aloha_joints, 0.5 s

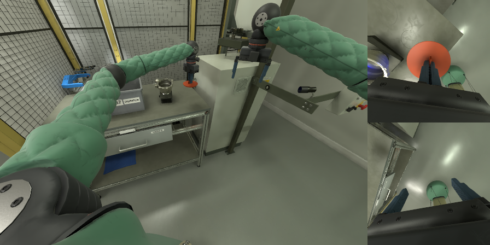R joints 94 21 -71 90 -86 110 -110, 793 30 338, 0 0 -100, 0 -100 0, 110. L joints 93 43 -84 71 89 -97 5, 960 388 199, 0 0 -100, -39 -92 0, 3. Torso joints 678. Camera 144 41 547, 69 34 -64, 44 -90 0
[1.616, 0.751, -1.468, 1.239, 1.549, -1.696, 0.082, 0.03, 1.647, 0.360, -1.242, 1.565, -1.507, 1.924, -1.915, 1.00, 0.678]

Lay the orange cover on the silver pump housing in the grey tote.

[1.684, 0.854, -1.440, 1.295, 1.576, -1.790, 0.040, 0.00, 1.646, 0.360, -1.242, 1.566, -1.508, 1.923, -1.915, 1.00, 0.680]
